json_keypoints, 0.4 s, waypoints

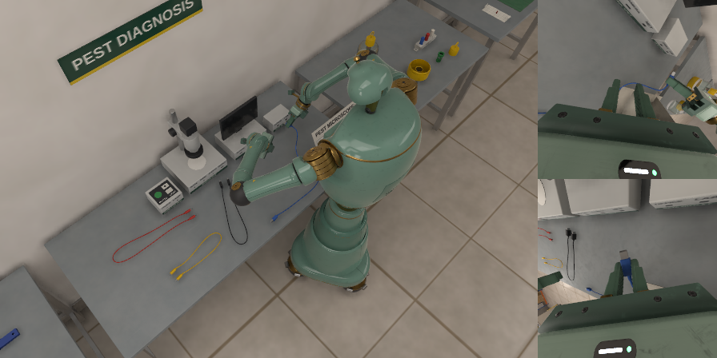R 445 -34 167, 13 48 -86, 23 -86 -45, 15. L 394 151 201, 20 -50 -84, 26 -80 54, 26. Base. Camera -466 962 1854, 38 -36 -85, -68 -73 0
{"right": {"points": [428.4, -92.0, 271.1, 440.6, -18.8, 175.2, 448.5, -49.0, 159.6]}, "left": {"points": [370.2, 211.5, 302.1, 400.4, 132.9, 213.6, 388.4, 169.6, 188.8]}, "base": [0.0, 0.0, 0.000]}

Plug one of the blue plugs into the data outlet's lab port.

{"right": {"points": [457.9, -111.0, 199.1, 488.0, -94.4, 83.7, 488.6, -114.4, 82.7]}, "left": {"points": [337.9, 268.7, 244.9, 352.3, 226.8, 131.1, 347.9, 271.7, 123.2]}, "base": [0.0, -0.1, 0.000]}
